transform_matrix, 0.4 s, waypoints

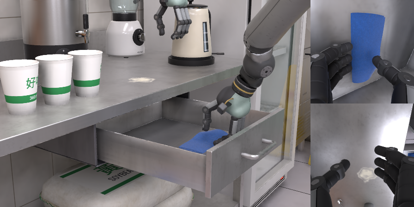R 543 -370 958, 8 -8 -99, -70 70 -11, 44, tips 0 -32 145, 23 30 146, 0 30 147, -23 30 146. L 480 -31 716, 35 -35 -87, 61 -61 50, 36, tips 0 28 145, 23 -26 147, 0 -26 147, -23 -26 146. Camera 801 1039 1090, -14 -96 -25, -99 15 0
right matrix: -0.705 -0.704 0.082 0.543 -0.709 0.701 -0.080 -0.370 -0.002 -0.115 -0.993 0.958; gripper: 0.044; thumb: 0.000 -0.032 0.145; index: 0.023 0.030 0.146; middle: 0.000 0.030 0.147; ring: -0.023 0.030 0.146
left matrix: 0.707 0.614 0.351 0.480 0.708 -0.612 -0.353 -0.031 -0.002 0.498 -0.867 0.716; gripper: 0.036; thumb: 0.000 0.028 0.145; index: 0.023 -0.026 0.147; middle: 0.000 -0.026 0.147; ring: -0.023 -0.026 0.146

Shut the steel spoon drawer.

right matrix: -0.705 -0.704 0.082 0.543 -0.709 0.701 -0.080 -0.370 -0.001 -0.115 -0.993 0.958; index: 0.023 0.030 0.147
left matrix: 0.706 0.615 0.351 0.457 0.708 -0.612 -0.352 0.010 -0.002 0.497 -0.868 0.807; gripper: 0.037; index: 0.023 -0.026 0.146
